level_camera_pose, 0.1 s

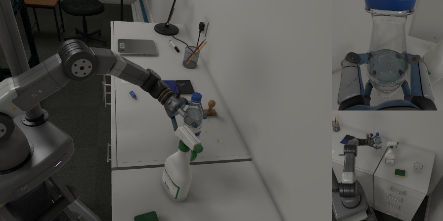R 170 579 587, 74 27 -62, -61 67 -42, 66, tips 0 -39 121, 30 0 121, 0 41 122, -49 0 124. Camera 723, 8 66 74, 99 -12 0
R542645397574527438439567458066t500500500i500500500m500500500r500500500

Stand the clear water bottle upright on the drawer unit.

R548645386571530436436566460051t500521496i466501481m499457481r546502484
